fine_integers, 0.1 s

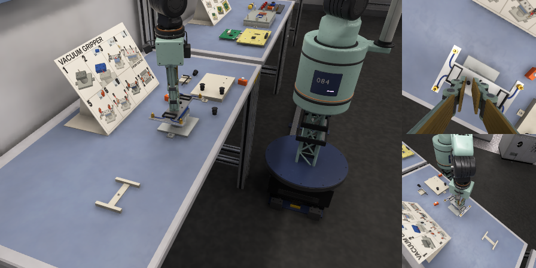R 765 -491 112, 0 0 -100, -93 -37 0, 16. Base. Camera 1628 -59 682, -75 -29 -59, -36 93 0
76543,-49053,11201,-25984,17591,53,1565,0,0,0

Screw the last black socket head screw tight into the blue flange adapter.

76543,-49053,11301,-28593,12939,62,1565,-7,1,0
